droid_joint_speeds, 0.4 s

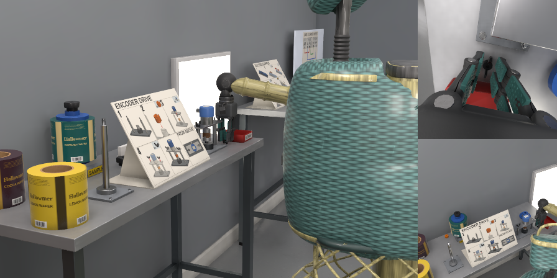R joints 143 99 47 105 85 101 -65, 528 -720 30, 1 1 -100, 96 -29 1, 24. Torso joints 572. Camera 16 1579 519, 24 -95 -21, -97 -25 0

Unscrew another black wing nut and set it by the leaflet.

[0.01, -0.01, 0.03, 0.01, 0.01, 0.04, 0.01, 0.79, 0.000]
